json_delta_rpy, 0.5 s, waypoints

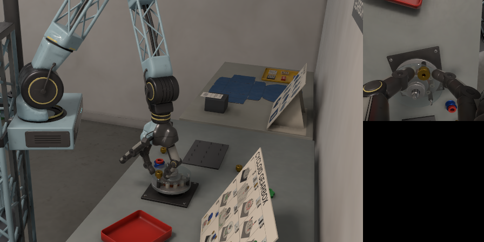R 450 -183 104, 0 0 -100, -80 60 0, 33, tips 0 -30 176, 30 125 157, 0 27 178, -30 125 157. Camera 334 -1448 792, 13 92 -37, 99 -12 5

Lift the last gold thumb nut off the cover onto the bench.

{"arm": {"position": {"x": 0.4, "y": 0.3, "z": -0.2}, "rotation": {"roll": 0.0, "pitch": 0.0, "yaw": 0.3}, "grip": 0.04, "thumb": {"thumb_x": 0.0, "thumb_y": 9.0, "thumb_z": 0.0}, "index": {"index_x": 0.0, "index_y": 1.5, "index_z": -1.5}, "middle": {"middle_x": 0.0, "middle_y": -8.9, "middle_z": 0.8}, "ring": {"ring_x": 0.0, "ring_y": 3.0, "ring_z": -3.0}}}
